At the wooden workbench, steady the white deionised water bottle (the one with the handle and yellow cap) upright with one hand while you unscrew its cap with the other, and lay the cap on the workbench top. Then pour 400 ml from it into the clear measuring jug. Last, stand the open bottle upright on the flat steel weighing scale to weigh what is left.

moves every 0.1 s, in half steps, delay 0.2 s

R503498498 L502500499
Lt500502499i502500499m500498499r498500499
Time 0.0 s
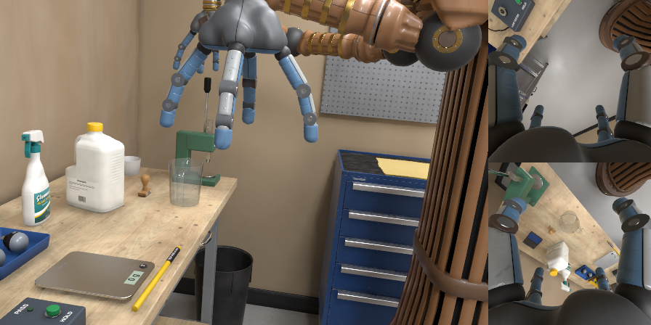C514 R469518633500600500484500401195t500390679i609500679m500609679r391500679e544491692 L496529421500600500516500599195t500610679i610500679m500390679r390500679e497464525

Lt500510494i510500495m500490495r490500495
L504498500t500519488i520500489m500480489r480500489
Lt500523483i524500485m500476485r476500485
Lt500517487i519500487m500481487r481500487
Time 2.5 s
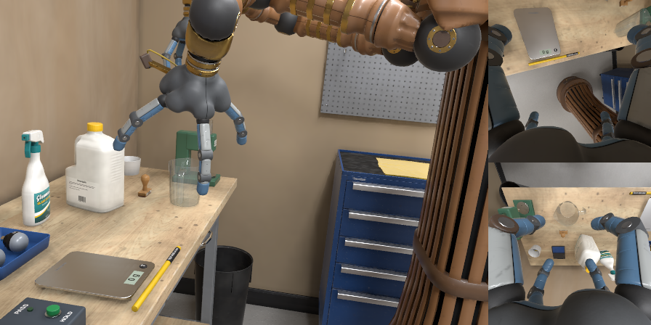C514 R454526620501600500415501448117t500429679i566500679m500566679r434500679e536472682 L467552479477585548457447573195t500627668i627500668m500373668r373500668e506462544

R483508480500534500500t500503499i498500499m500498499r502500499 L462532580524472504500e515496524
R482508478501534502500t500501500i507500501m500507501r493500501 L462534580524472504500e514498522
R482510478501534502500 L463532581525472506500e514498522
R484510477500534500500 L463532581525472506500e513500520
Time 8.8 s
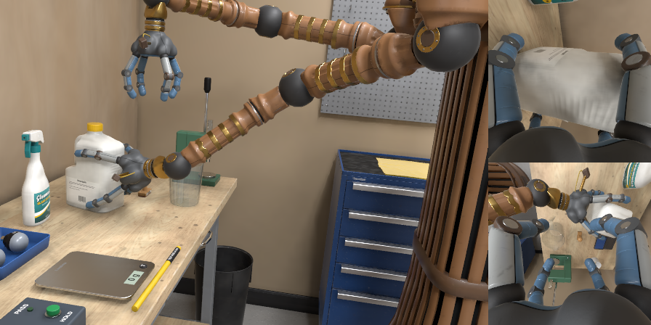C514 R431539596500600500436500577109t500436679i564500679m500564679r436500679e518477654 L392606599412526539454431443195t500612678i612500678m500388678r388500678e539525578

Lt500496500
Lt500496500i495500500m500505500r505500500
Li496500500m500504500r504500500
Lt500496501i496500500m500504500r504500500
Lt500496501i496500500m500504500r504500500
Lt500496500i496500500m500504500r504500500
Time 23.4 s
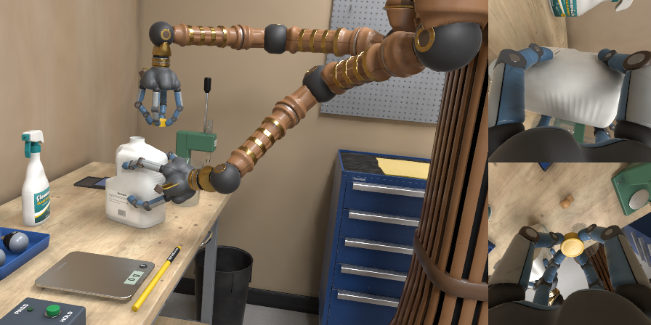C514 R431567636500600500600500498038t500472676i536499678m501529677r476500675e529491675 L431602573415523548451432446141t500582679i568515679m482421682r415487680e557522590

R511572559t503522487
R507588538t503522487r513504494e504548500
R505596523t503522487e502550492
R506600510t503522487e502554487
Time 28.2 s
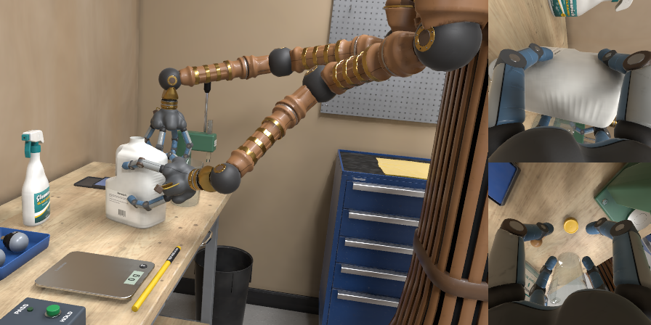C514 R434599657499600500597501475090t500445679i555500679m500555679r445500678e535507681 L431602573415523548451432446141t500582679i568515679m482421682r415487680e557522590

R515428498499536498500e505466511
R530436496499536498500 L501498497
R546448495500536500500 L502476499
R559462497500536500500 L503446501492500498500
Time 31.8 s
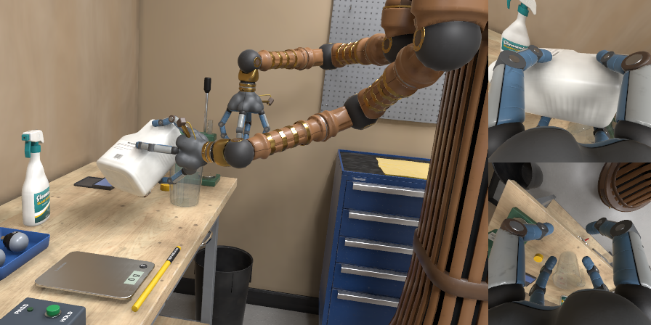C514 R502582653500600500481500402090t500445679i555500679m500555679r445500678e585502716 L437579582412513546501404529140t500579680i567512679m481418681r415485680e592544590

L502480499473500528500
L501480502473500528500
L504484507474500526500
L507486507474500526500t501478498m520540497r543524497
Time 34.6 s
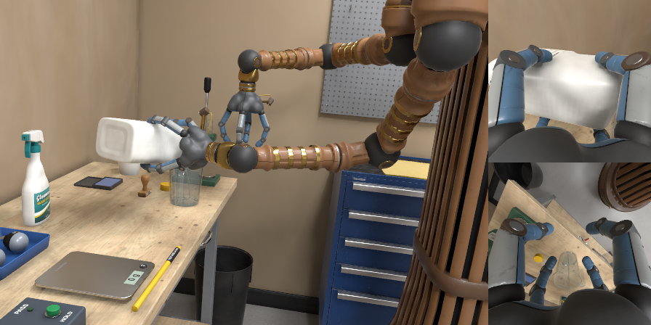C514 R502582653500600500481500402090t500445679i555500679m500555679r445500678e585502716 L438573586410498543535439571139t500576679i567512678m482417679r416481678e604565575

hold
hold
hold
L503492498500500504500
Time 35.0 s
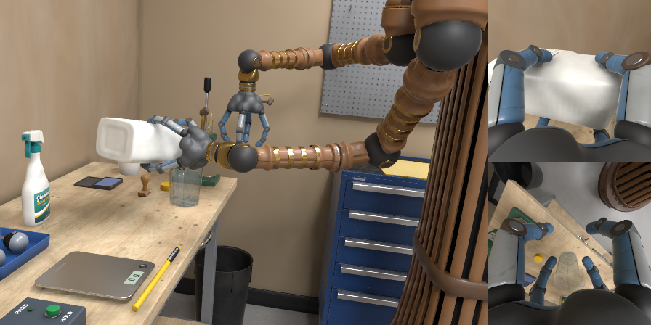C514 R502582653500600500481500402090t500445679i555500679m500555679r445500678e585502716 L438573586410498543535439571139t500576679i567512678m482417679r416481678e604565575

L503492498499500506500
L503492498497502507500
L504490500497502507500
Le496500500
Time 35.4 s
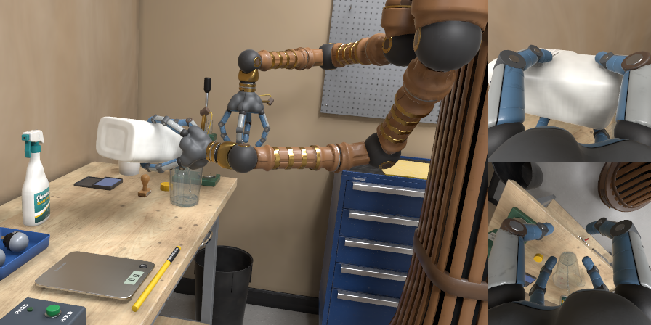C514 R502582653500600500481500402090t500445679i555500679m500555679r445500678e585502716 L438573586410497544536440571139t500576679i567512678m482417679r416481678e604566574

hold
hold
hold
hold
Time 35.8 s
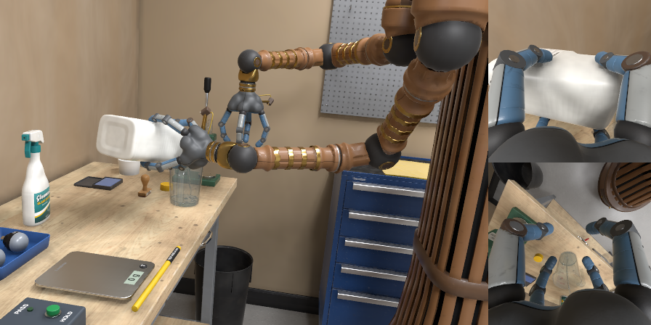C514 R502582653500600500481500402090t500445679i555500679m500555679r445500678e585502716 L438572586410497544537442572139t500576679i567512678m482417679r416481678e604566574

hold
L502494496
hold
hold
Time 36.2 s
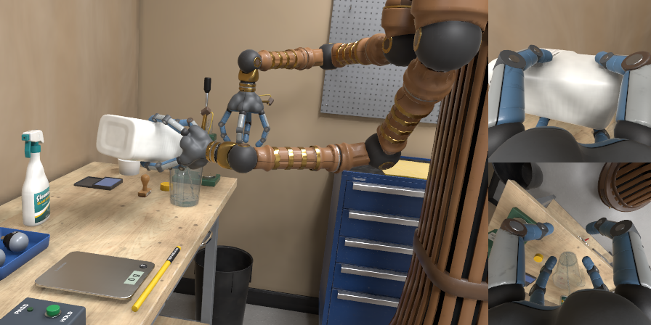C514 R502582653500600500481500402090t500445679i555500679m500555679r445500678e585502716 L438572586410497544538442572139t500576679i567512678m482417679r416481678e604566574

L503492498500500504500
L503490498
L503490498499500503500
L503490498499500503500
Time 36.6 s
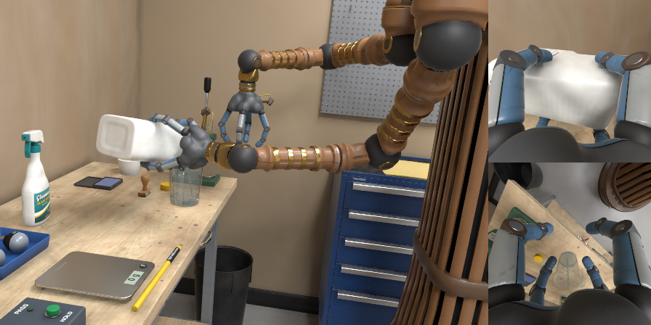C514 R502582653500600500481500402090t500445679i555500679m500555679r445500678e585502716 L438572586410496544538442572139t500576679i567512678m482417679r416481678e604566574

hold
L502494499
hold
hold
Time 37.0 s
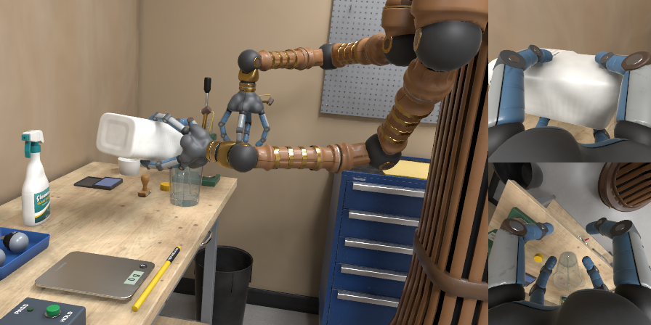C514 R502582653500600500481500402090t500445679i555500679m500555679r445500678e585502716 L438572586410497544538443573138t500576679i567512678m482417679r416481678e604566574

hold
hold
hold
L503492498500500504500
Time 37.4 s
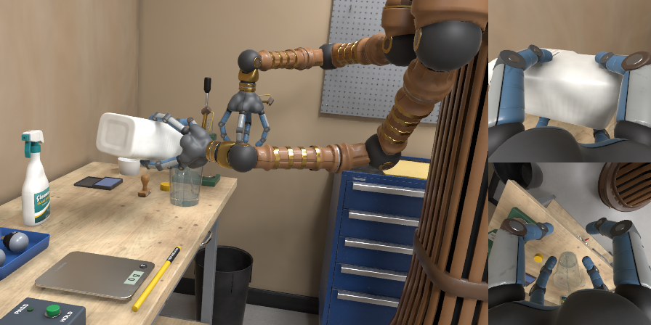C514 R502582653500600500481500402090t500445679i555500679m500555679r445500678e585502716 L438572586410497544538443573138t500576679i567512678m482417679r416481678e604566574

hold
L503492498
L503492498500500504500
hold
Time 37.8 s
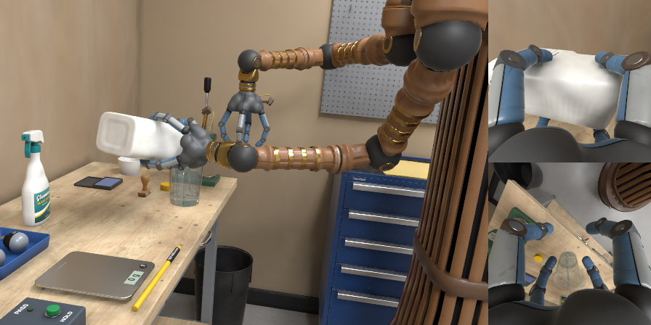C514 R502582653500600500481500402090t500445679i555500679m500555679r445500678e585502716 L438571586410496544539444573138t500576679i567512678m482417679r416481678e604567573

L503494498
L503494498501500502500
hold
hold
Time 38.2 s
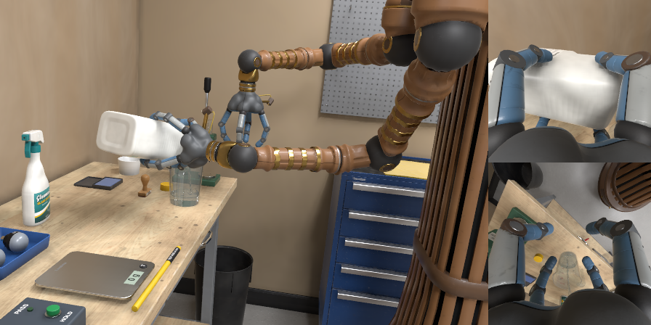C514 R502582653500600500481500402090t500445679i555500679m500555679r445500678e585502716 L438571587410496544539445574138t500576679i567513678m483417679r416481678e605567573

hold
hold
hold
hold
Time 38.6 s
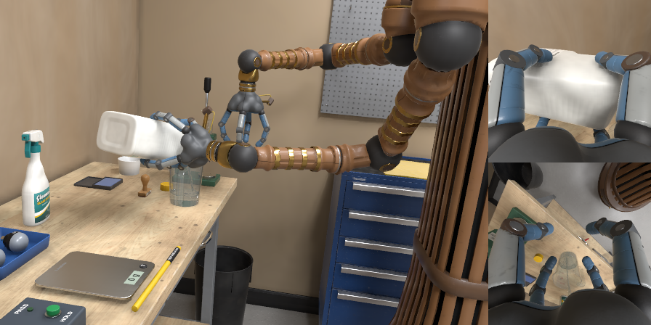C514 R502582653500600500481500402090t500445679i555500679m500555679r445500678e585502716 L438571587410496544539445574138t500576679i567513678m483417679r416480678e605567573

hold
hold
hold
hold
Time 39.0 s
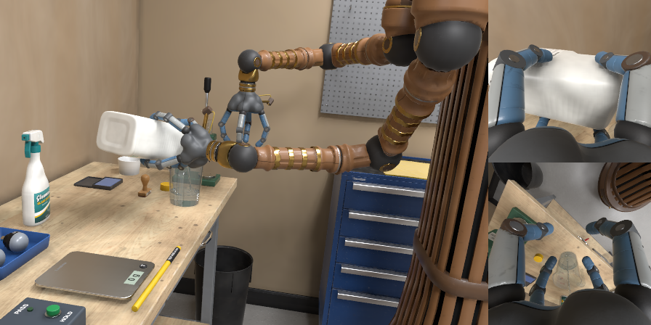C514 R502582653500600500481500402090t500445679i555500679m500555679r445500678e585502716 L438571587410496544539445574138t500576679i567513678m483417679r416480678e605567573

L502494496
hold
hold
hold
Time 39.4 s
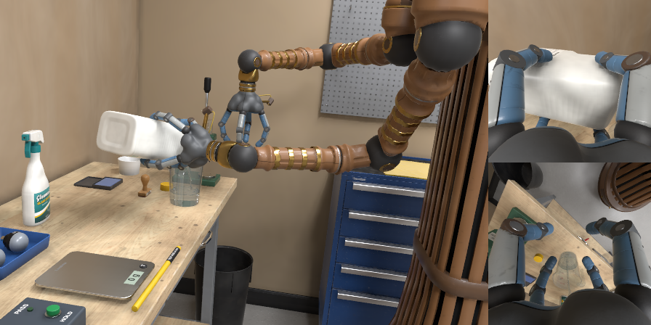C514 R502582653500600500481500402090t500445679i555500679m500555679r445500678e585502716 L438571586410496544539445574138t500576679i567513678m483417679r416480678e604567573

L503492498
L503492498499500503500
L503492498
L503492498500500504500
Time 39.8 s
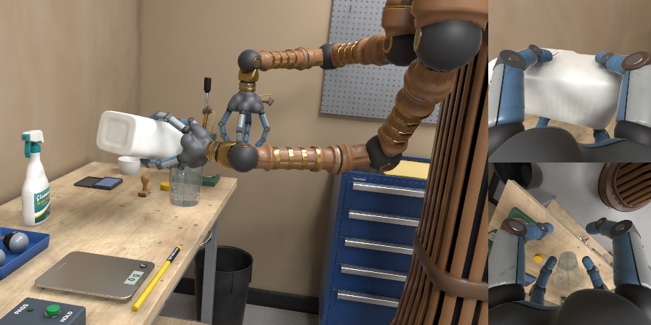C514 R502582653500600500481500402090t500445679i555500679m500555679r445500678e585502716 L438571586410496544539445574138t500576679i567513678m483417679r416480678e605567573

hold
hold
hold
hold
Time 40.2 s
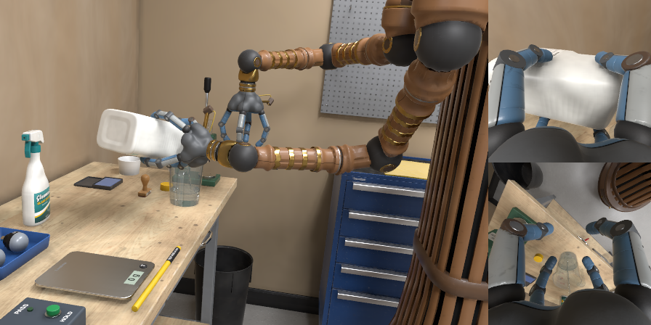C514 R502582653500600500481500402090t500445679i555500679m500555679r445500678e585502716 L438570587410495544540447575138t500576679i567513678m483417679r416480678e605568572

hold
hold
hold
hold
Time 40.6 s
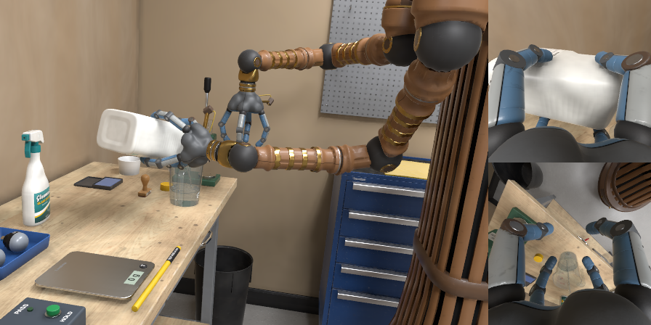C514 R502582653500600500481500402090t500445679i555500679m500555679r445500678e585502716 L438570587410495544540447575138t500576679i567513678m483417679r416480678e605568572

hold
L502496496503500501500
L500502496505500497500
L499506494510500494500
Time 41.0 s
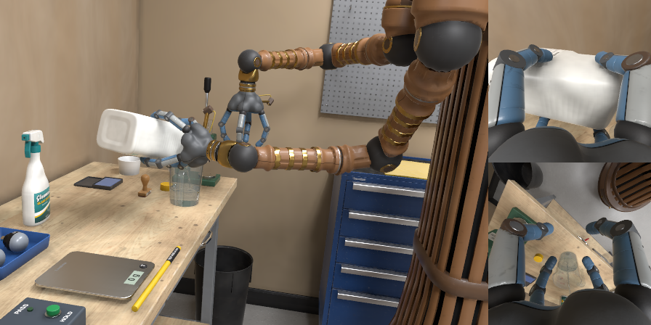C514 R502582653500600500481500402090t500445679i555500679m500555679r445500678e585502716 L438570587410495544540446575138t500576679i567513678m483417679r416480678e605568573

L500508493517500490500
L498510489522500486500
L497510483525500483500
L496506482526500482500
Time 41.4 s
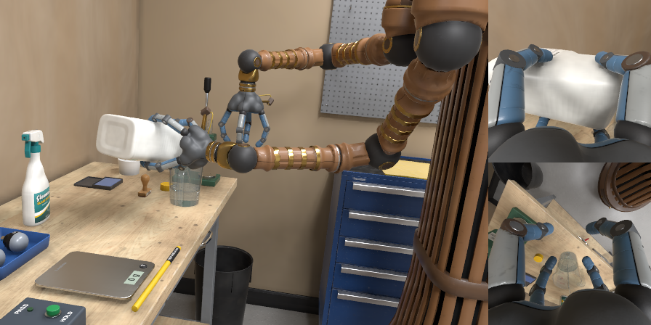C514 R502582653500600500481500402090t500445679i555500679m500555679r445500678e585502716 L438573586410498544536437569138t500576679i567513678m483417679r416480678e603564576

L497502483526500482500
L497502483526500482500
L500502488525500483500
L504506491523500481500
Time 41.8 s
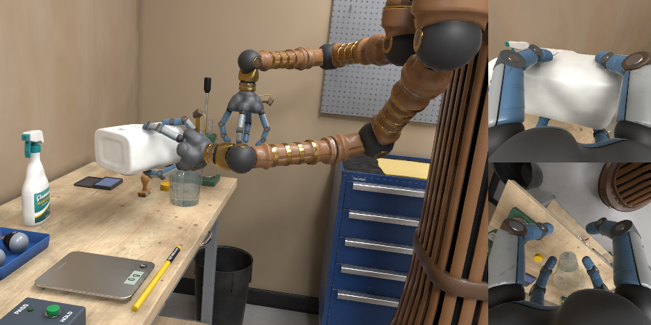C514 R502582653500600500481500402090t500445679i555500679m500555679r445500678e585502716 L437576583410503544525421556138t500576679i567513678m483417678r417480678e598556582

L505504497523500484500
L505502497518500487500
L506502499514500492500
L503498498509500495500
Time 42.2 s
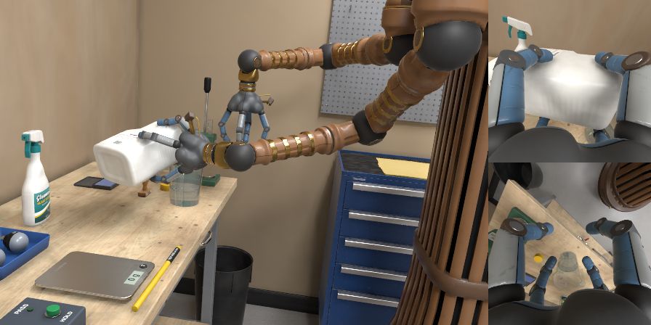C514 R502582653500600500481500402090t500445679i555500679m500555679r445500678e585502716 L437578582411508545512409540138t500575679i567513678m483417678r417480678e594548587

L502496499503500498500
L502496496501500502500
hold
hold
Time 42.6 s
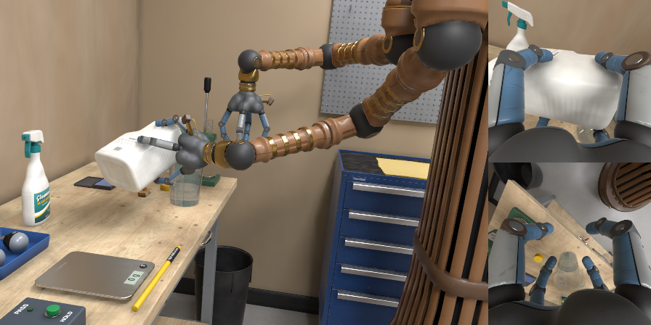C514 R502582653500600500481500402090t500445679i555500679m500555679r445500678e585502716 L437579582412511546506406534138t500575679i567513678m483417678r417480678e593546588

hold
L503494498498500504500
hold
hold
